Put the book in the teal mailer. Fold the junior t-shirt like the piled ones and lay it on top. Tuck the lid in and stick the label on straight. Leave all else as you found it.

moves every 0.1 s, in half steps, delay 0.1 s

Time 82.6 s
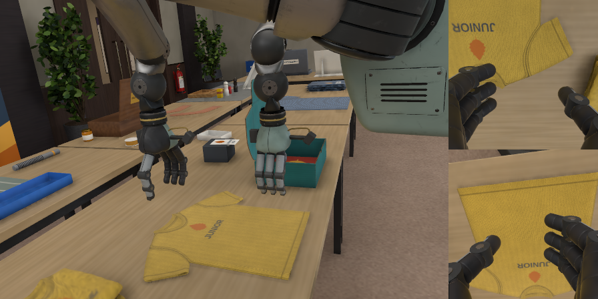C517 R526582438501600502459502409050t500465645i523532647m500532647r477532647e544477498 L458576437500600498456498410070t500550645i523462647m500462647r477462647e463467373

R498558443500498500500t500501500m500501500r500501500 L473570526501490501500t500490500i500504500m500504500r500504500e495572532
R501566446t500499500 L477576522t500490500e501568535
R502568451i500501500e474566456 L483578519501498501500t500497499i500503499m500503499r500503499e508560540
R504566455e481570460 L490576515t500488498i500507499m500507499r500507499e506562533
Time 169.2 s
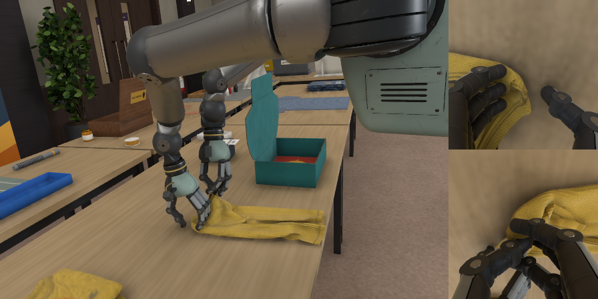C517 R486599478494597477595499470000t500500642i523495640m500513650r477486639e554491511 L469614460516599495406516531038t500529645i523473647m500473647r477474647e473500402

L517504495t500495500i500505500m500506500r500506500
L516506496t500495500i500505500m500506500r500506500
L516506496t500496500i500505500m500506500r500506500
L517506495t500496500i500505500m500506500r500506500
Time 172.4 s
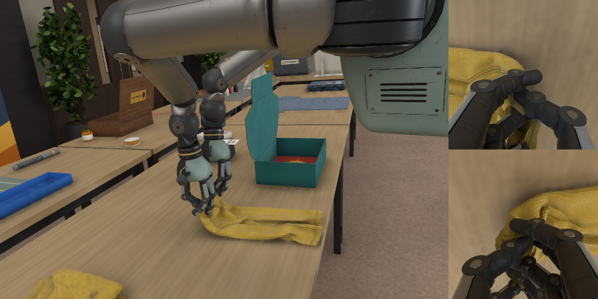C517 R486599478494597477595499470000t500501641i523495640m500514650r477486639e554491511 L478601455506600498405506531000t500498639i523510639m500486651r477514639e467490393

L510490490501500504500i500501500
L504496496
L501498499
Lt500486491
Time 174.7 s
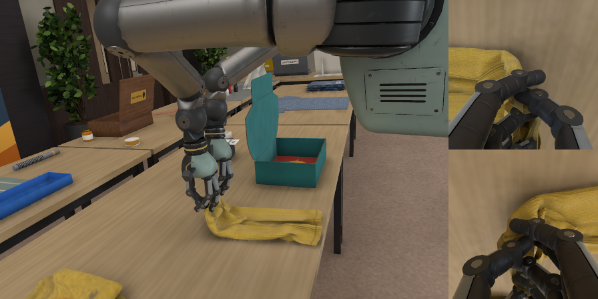C517 R488598477494597477595499470000t500502641i523495640m500514650r477486639e555491512 L480598453503600499405504531000t500498641i523514639m500484652r477514639e466487391

R534470489501500504500 L534468492501500504500e500478497
R536470488 L534468492501500504500
R536472488501500501500 L536470491500500503500
R531468489503500503500 L535466494503500503500
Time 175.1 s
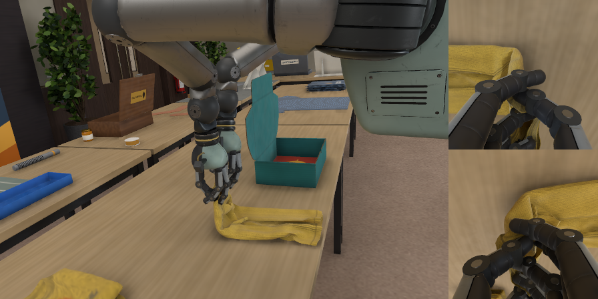C517 R495592475491597478595502470000t500502641i523495640m500514650r477486639e562487516 L487592452500600500405500531000t500496641i523514639m500483652r477514639e466483391

R533472488501500504500 L537470489
R537476487e525482515 L538474488500500503500
R540478487500500503500 L540476489500500503500
R541478485 L540480487501500504500
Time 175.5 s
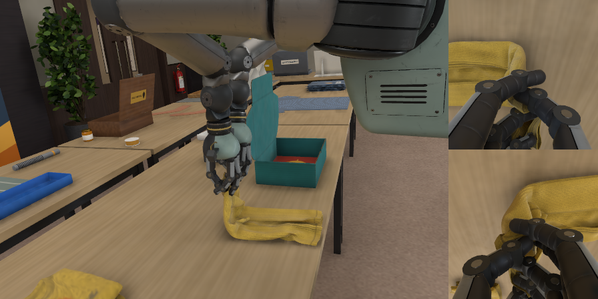C517 R502586473489597479595505470000t500502640i523495640m500514650r477486639e568483520 L495586450498600501405498531000t500497641i523514639m500484652r477514639e467479391

R543478484501498501500 L538480485
R543476484503498503500 L541478485500500503500
R543478484 L541478485500500503500
R546480487501500501500 L540480487503500503500
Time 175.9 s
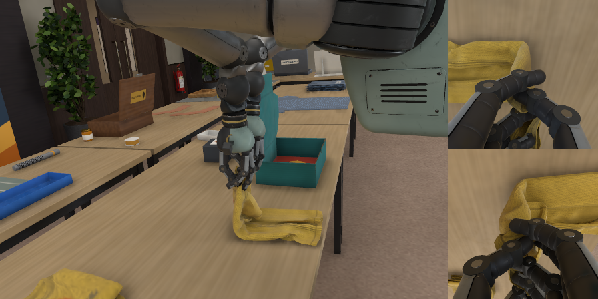C517 R511581470486597480595507470000t500502640i523495640m500514650r477486639e574480523 L504581447496600502405495531000t500496641i523514639m500483652r477514639e468476392

R540482489500500503500 L533484488
R528486489 L524486488
R517492492500500500500 L514490492499500501500
hold
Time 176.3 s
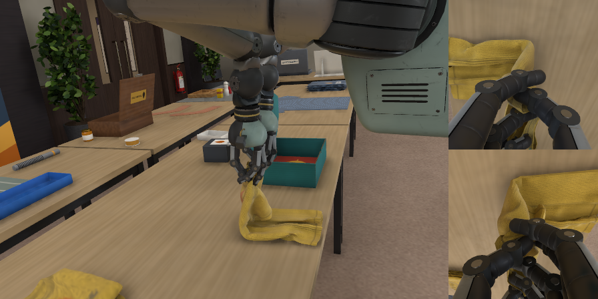C517 R518578468485597480595509470000t500502640i523495640m500514650r477486639e581479526 L510578445494600503405494531000t500497641i523514639m500483652r477514639e469475394

hold
hold
hold
hold
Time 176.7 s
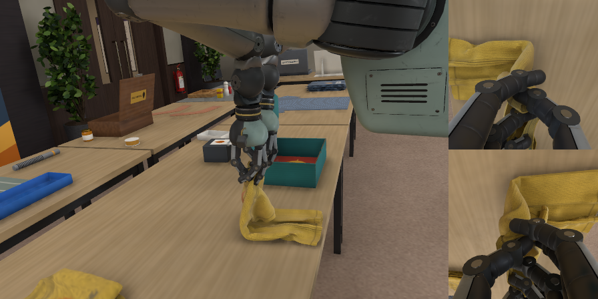C517 R518578468485597480595509470000t500502640i523495640m500514650r477486639e581478526 L510578445494600503405494531000t500496641i523514639m500483652r477514639e470474394

R500500494
hold
R500498497
hold
hold
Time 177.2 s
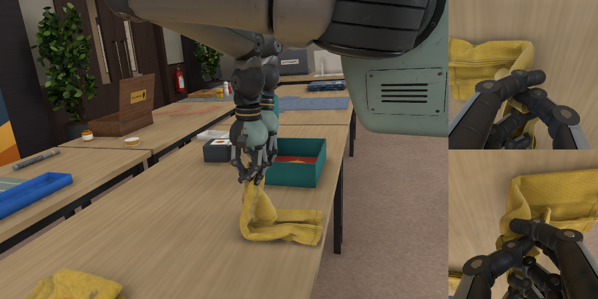C517 R518578468485597480595509470000t500502640i523495640m500514650r477486639e580479526 L510578445494600503405494531000t500497641i523514639m500483652r477514639e470474394

hold
hold
hold
hold
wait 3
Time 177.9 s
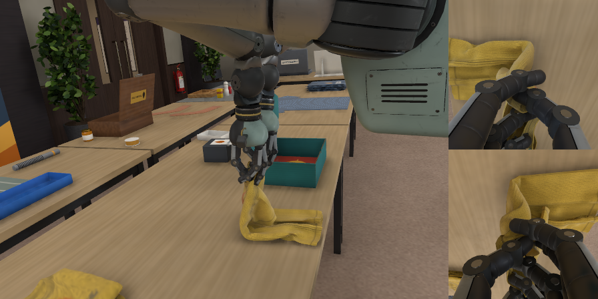C517 R518578468485597480595509470000t500502640i523495640m500514650r477486639e581478526 L510578445494600503405494531000t500497641i523514639m500483652r477514639e470474394

hold
hold
hold
hold
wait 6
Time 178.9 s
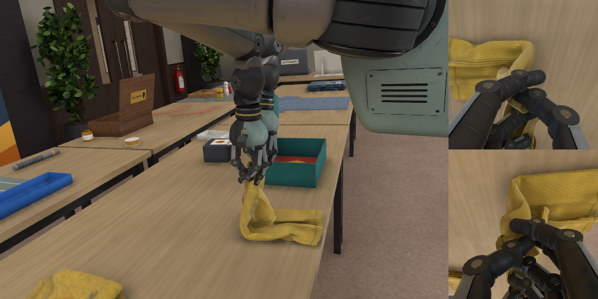C517 R518578468485597480595509470000t500502640i523495640m500514650r477486639e581478526 L510578445494600503405494531000t500496641i523514639m500483652r477514639e470474394

hold
hold
hold
hold
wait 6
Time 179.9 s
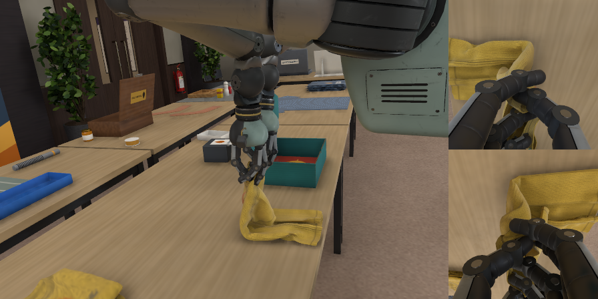C517 R518578468485597480595509470000t500502640i523495640m500514650r477486639e581478526 L510578445494600503405494531000t500496641i523514639m500483652r477514639e470474394

hold
hold
hold
hold
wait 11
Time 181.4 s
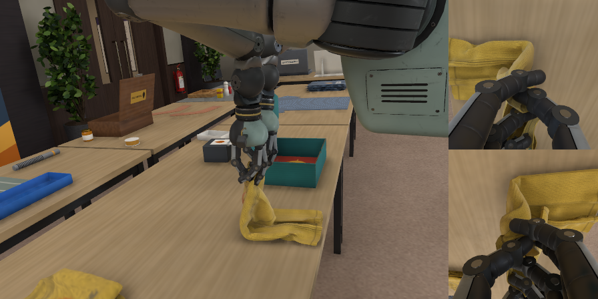C517 R518578468485597480595509470000t500502640i523495640m500514650r477486639e581478526 L510578445494600503405494531000t500496641i523514639m500482652r477514639e470474394

hold
hold
hold
hold
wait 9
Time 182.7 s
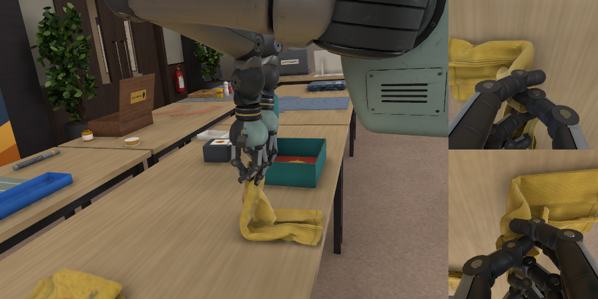C517 R518578468485597480595509470000t500502640i523495640m500514650r477486639e581478526 L510578445494600503405494531000t500495641i523514639m500482652r477514639e470474394

hold
hold
hold
hold
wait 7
